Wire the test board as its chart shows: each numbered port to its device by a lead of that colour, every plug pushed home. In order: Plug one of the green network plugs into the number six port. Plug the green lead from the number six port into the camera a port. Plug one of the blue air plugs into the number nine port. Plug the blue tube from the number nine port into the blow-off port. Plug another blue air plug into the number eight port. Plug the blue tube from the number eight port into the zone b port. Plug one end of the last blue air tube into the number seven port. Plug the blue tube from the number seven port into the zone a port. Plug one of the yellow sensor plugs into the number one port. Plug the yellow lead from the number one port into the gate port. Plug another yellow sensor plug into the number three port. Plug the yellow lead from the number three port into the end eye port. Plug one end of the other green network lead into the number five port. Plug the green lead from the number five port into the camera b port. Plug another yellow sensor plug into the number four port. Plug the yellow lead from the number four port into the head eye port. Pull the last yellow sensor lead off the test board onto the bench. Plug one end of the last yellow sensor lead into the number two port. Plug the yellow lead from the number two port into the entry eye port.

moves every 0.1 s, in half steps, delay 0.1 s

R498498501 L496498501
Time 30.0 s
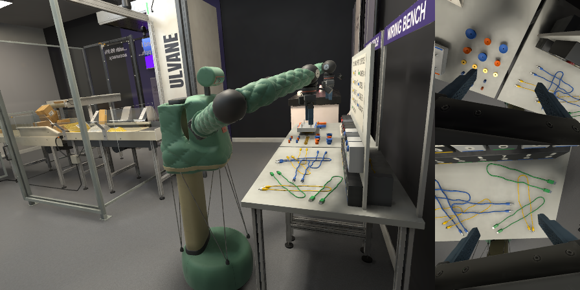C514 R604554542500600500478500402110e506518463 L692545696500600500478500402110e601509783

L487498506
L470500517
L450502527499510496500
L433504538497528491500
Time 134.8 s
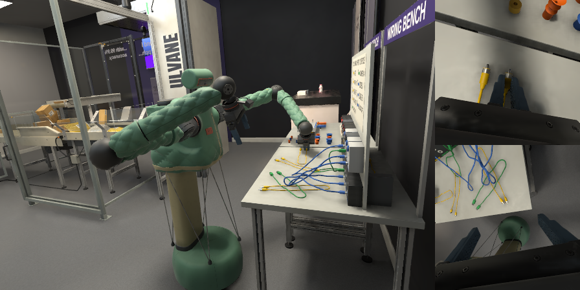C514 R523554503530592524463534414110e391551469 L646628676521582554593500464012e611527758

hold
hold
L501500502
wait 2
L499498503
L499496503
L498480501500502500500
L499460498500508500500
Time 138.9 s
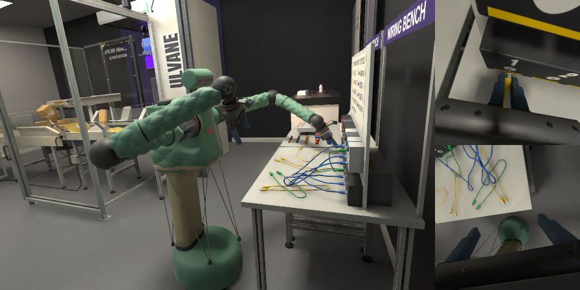C514 R523554503530592524463534414110e391551469 L688621650554581477460500408012e606537771

L512498498e510498481
L514498497e510498481
L516498496498500497500e509502483
L518498495e508504486
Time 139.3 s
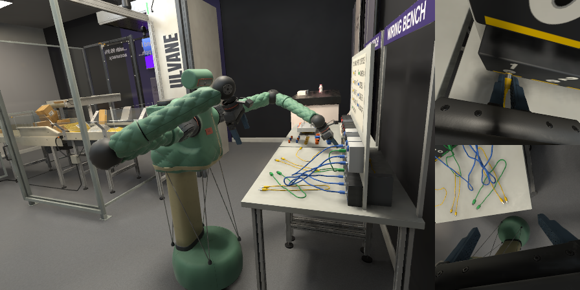C514 R523554503530592524463534414110e391551469 L690621649553582477460500408012e607536770

L514498497e508504486
hold
L504498500
L499498503499500498500
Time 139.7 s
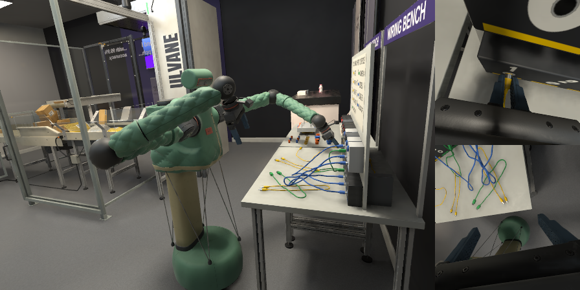C514 R523554503530592524463534414110e392551469 L690621649553581477460500408012e608536769

L498498504
hold
hold
L498498501500500500512
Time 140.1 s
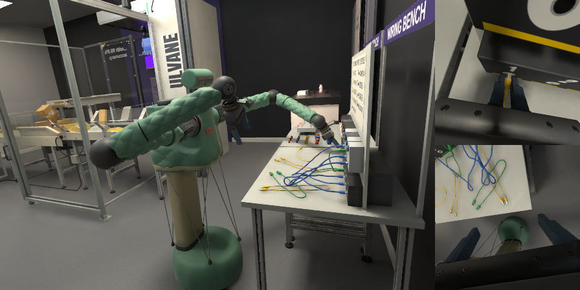C514 R523554503530592524463534414110e391551469 L690621649554581477460500408012e607536770

hold
hold
hold
L492490507
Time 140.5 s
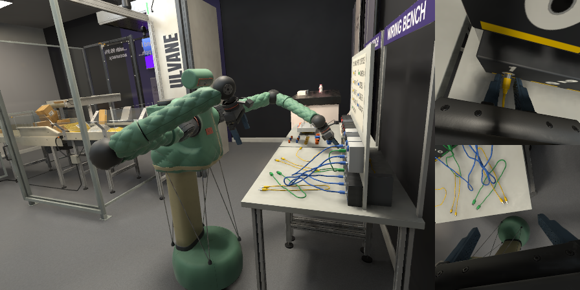C514 R523554503530592524463534414110e391551469 L690621649554581477460500408024e607536769

L480478514
L467470523500490500500
L456468532500474500500e490488515
L447470540500460500500e491486512
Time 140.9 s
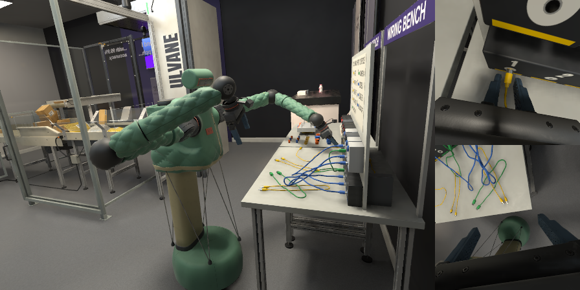C514 R523554503530592524463534414110e391551469 L686617652555581480465500406024e605534774

L439474546500452500500e493490508
L436478553500446500500e496496505
L436484553501444502500e498492501
L435488556499444503500e499494498
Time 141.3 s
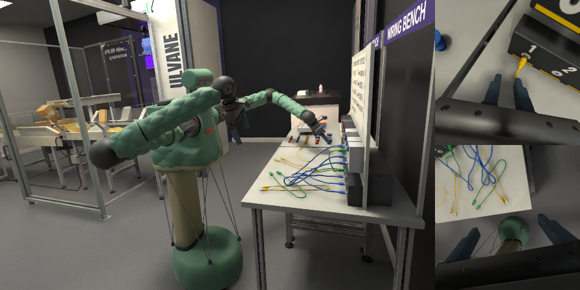C514 R523554503530592524463535414110e391551469 L675612660559581497494500400024e602533777

L432490555501444502500e501494497
L431494556500444500500e502500496
L431500556500444500500e504506495
L431504556501444502500e503506498
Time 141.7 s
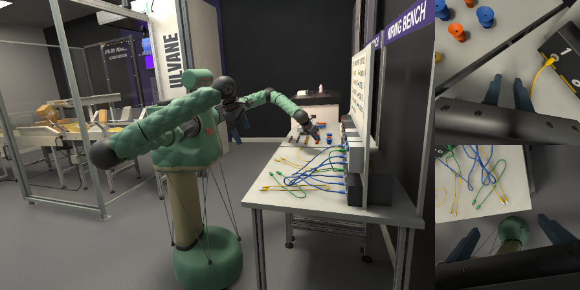C514 R523554503530592524463534414110e391551469 L661611671555581519533500406024e601532779

L429508557501442502500e504508495
L433512552501446502500e504510495
L439518546501450502500e504514500
L450524538499462503500e503512498
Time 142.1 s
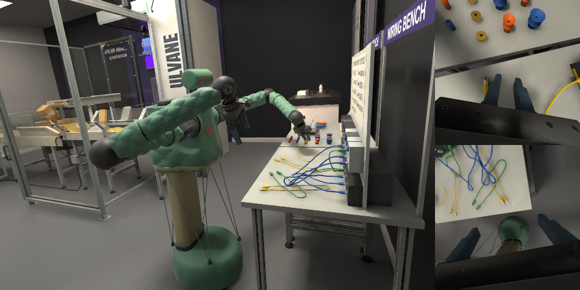C514 R523554503530592524463534414110e391551469 L646613683542582540570499429024e600534781

L465526527501476502500e505514497
L479520516500488500500e504510495
L491510508
hold
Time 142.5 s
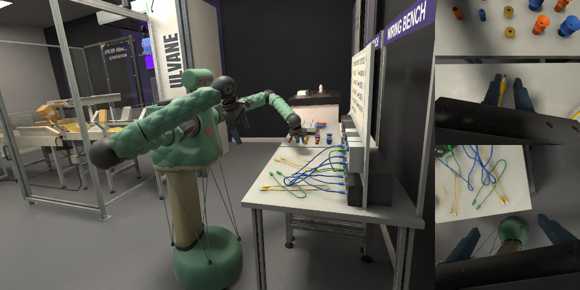C514 R523554503530592524463534414110e391551469 L640618687535582546580500440024e600536782

L499498503
hold
hold
L496522500
L494544497500498500500
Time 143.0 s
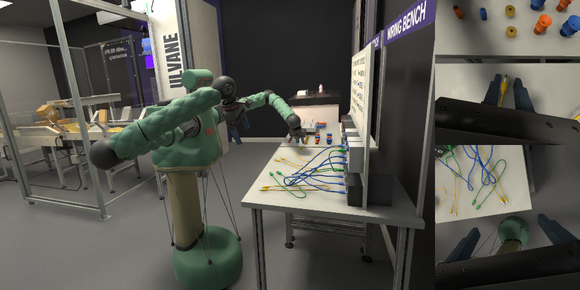C514 R523554503530592524463534414110e391551469 L640618687535582546580500440024e600536782

L496548498
L500536500
L498522501
L497512502
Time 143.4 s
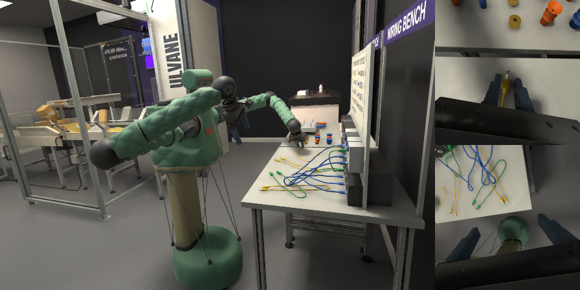C514 R523554503530592524463534414110e392551469 L639626687534582546581500441024e602540779

hold
L499500503
L499498503500500500476
hold
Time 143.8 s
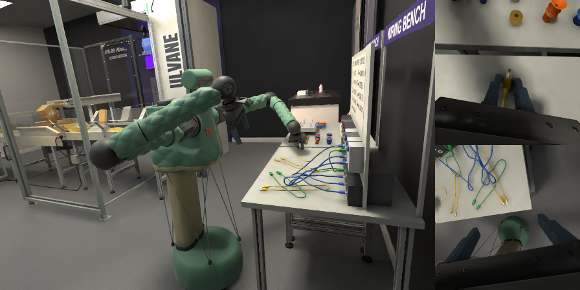C514 R523554503530592524463534414110e391551469 L639628687534582546581500441024e602541779

hold
hold
hold
hold
L500478500e504486491
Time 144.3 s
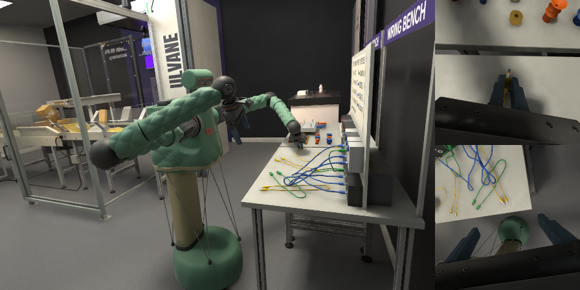C514 R523554503530592524463534414110e391551469 L639628687534582546581500441012e602541779

L504454495500502500500
L509428483500514500500
L515416473500528500500
L523410459500542500500e496462498
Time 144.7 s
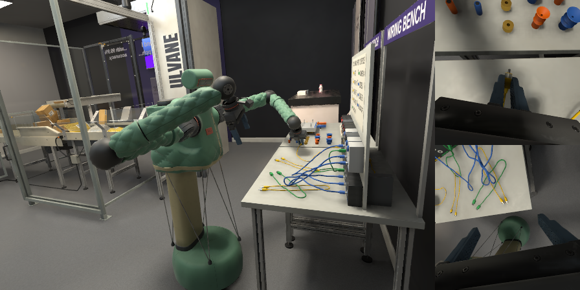C514 R523554503530592524463534414110e391551469 L640618684537582544576500435012e602537779

L530412448500552500500e498460492
L537412435500558500500e500462488
L540420429499558498500e503468485
L545424426499558498500e505472481
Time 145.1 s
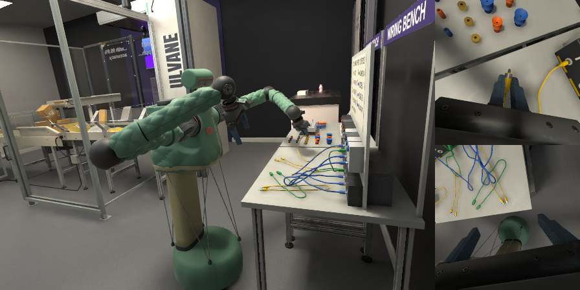C514 R523554503530592524463534414110e391551469 L647600672550582528547501412012e600529779

L547432425499558498500e505472481
L549436421500558500500
L552442417499558498500
L554462414497558499500
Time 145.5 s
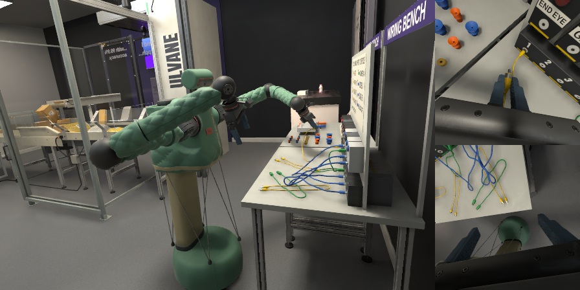C514 R523554503530592524463534414110e391551469 L657586655558582506508501400012e601523776

L552482410497558499500e523498459
L552508417499554498500e524502458
L548524435499546498500
L543530455498530501500
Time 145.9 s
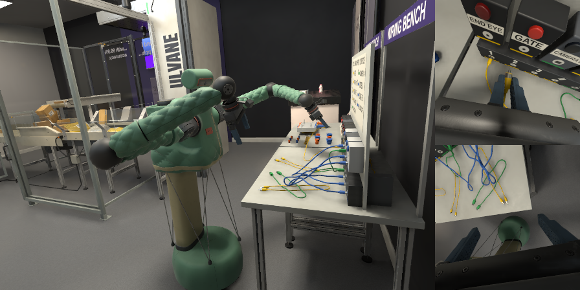C514 R523554503530592524463534414110e391551469 L669585636555581481466501406012e605522768

L538524474498512501500
L522512490
L506504499
hold
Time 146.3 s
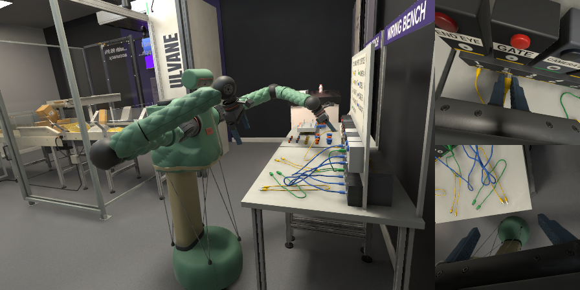C514 R523554503530592524463534414110e391551469 L674589632553581477461500408012e608525764

hold
hold
hold
L511500498499502498500
L519498494
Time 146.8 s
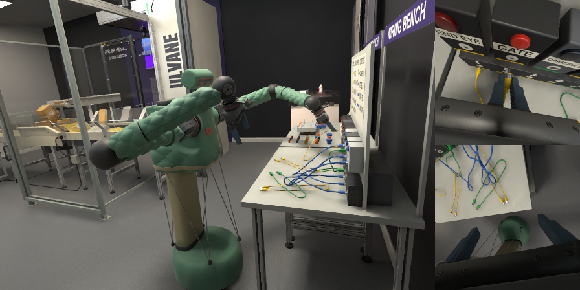C514 R523554503530592524463534414110e391551469 L674589632553581477461500408012e608525764

L521498493499500498500
L518496495
L514498497e508498482
L511498498
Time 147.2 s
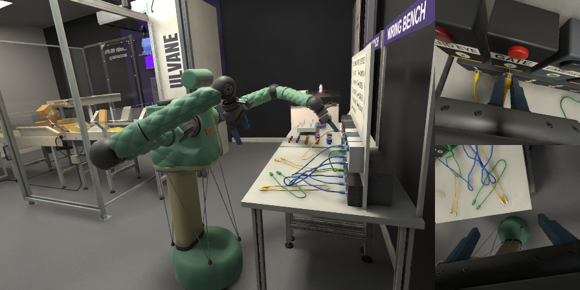C514 R523554503530592524463534414110e391551469 L678589630554581477460500408012e609525762

L508496498
L509496499
L512496497499500498500
L514496497498500497500
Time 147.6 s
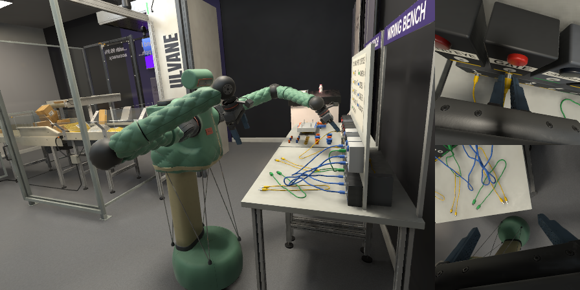C514 R523554503530592524463534414110e391551469 L680589629554581477460500408012e609525760

L516496496
L519496494497500495500
L516498496
hold
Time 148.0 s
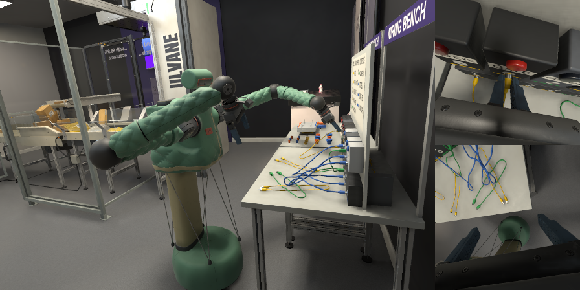C514 R523554503530592524463534414110e392551469 L682589629554581477460500408012e610525759

L505498501498500497500
L500498504499500498500
L498498504
hold
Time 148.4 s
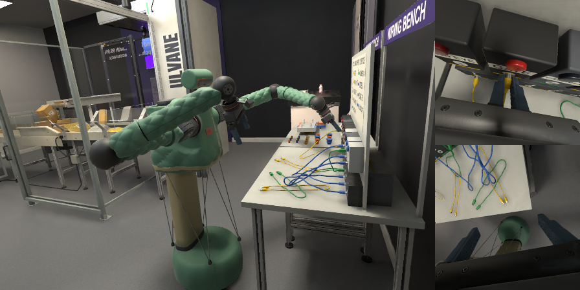C514 R523554503530592524463534414110e392551469 L682589629554581477460500408012e610525760

hold
L499498503498500501512
hold
hold
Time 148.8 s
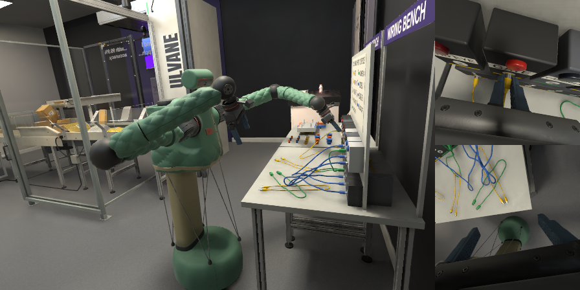C514 R523554503530592524463534414110e391551469 L682589629554581476460500408022e610525760

hold
hold
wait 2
R501496506502500499500
R504494511506500499500
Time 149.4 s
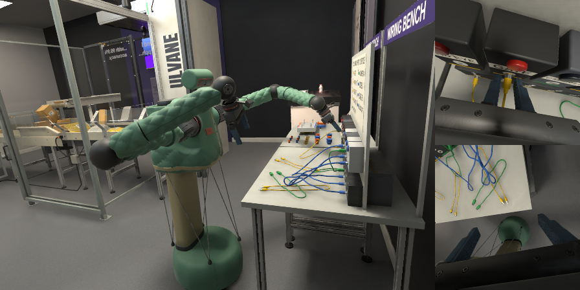C514 R523554503530592524463534414110e391551469 L682589629554581476460500408024e610525760

R506492519510502497500
R510492526513502495500
R513488534518502495500
R516484539522504494500
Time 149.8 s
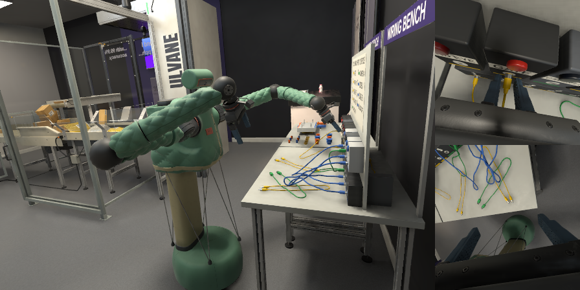C514 R524553506532590530463541417110e391551469 L682589629554581476460500408024e610525760

R519480545527504491500
R522476550532506491500
R524470553536508491500
R526464554542508492500
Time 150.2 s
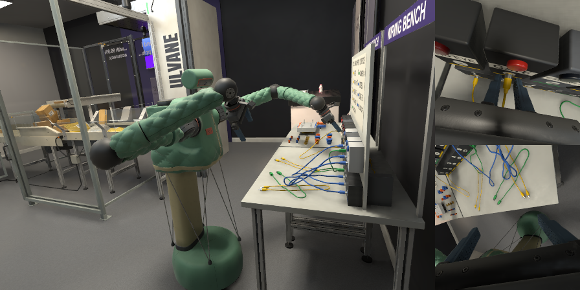C514 R528550514537581545463557427110e392551469 L682589629554581476460500408024e610525760

R527458556546510492500
R529450555552514493500
R532442551554516494500
R534434543560518496500
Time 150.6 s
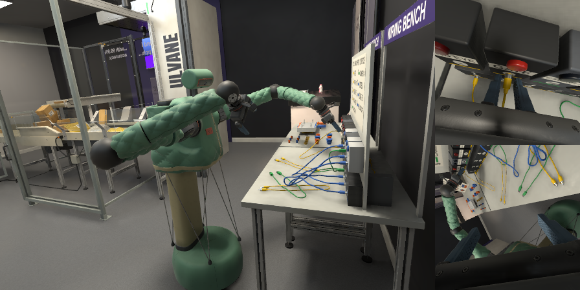C514 R534542525545562564461579452110e392551469 L682589629554581476460500408024e610525760

R536430535562520499500
R539424524565524502500
R542422513569526504500
R545422497574528508500
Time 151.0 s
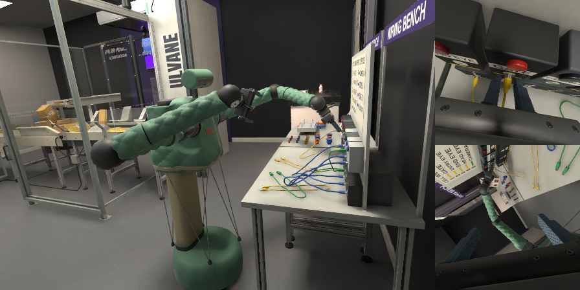C514 R542529532556530577458591495110e393551469 L682589629554581476460500408024e610525760

R547426482576528512500
R549436465576530516500
R552446450578532520500
R554460434581534525500
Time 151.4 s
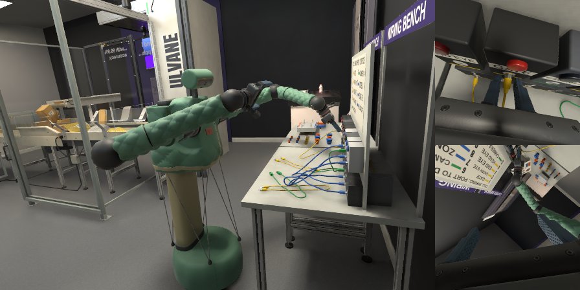C514 R553513527572492569455570556110e394551468 L682589629554581476460500408024e610525760

R554480425580536528500
R553502416582538531500
R549524412581536537500
R542542409581536541500
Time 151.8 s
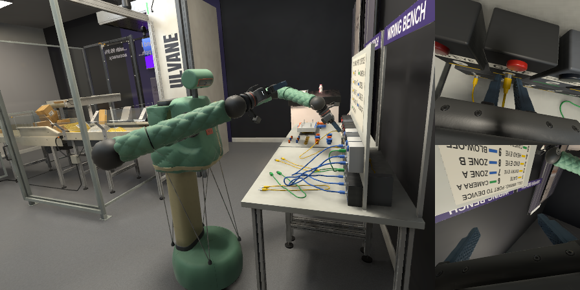C514 R564510513587477543463525589110e394551468 L682589629554581476460500408024e610525760

R533556412578536543500
R524572417580536547500
R512578429579534545500
R499578443576532544500
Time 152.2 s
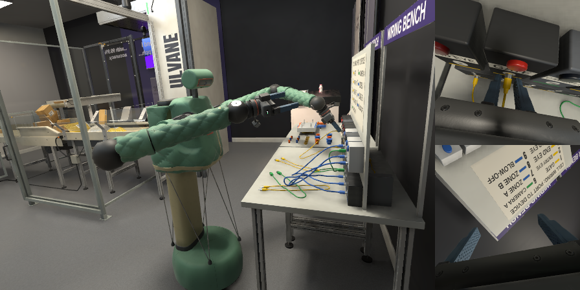C514 R572525493600495506492456589110e395551468 L682589629554581476460500408024e610525760

R490576455579532545500
R480568470578530543500
R470560485574530541500
R464554498570528541500
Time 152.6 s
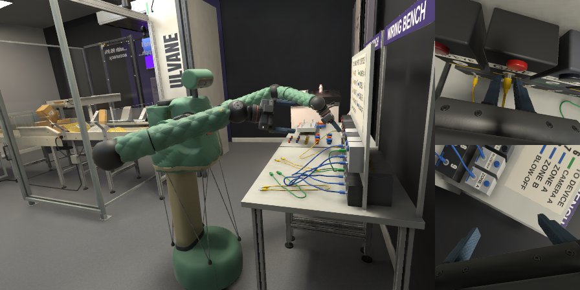C514 R570539484597523491524421556110e395551468 L682589629554581476460500408024e610525760

R458546510570526541500
R454538520564524539500
R447534528561522541500
R445530536556520542500
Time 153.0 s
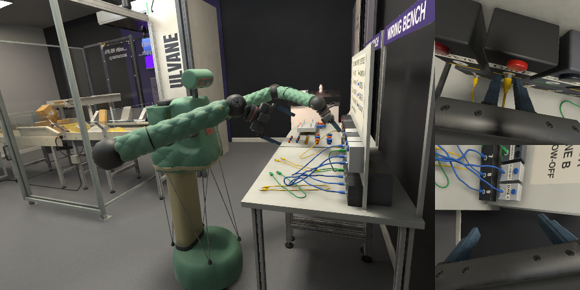C514 R560551486582557494557418500110e394551468 L682589629554581476460500408024e610525760

R443522542550518538500
R443516545545516539500
R441510545542514538500
R443504545537512536500
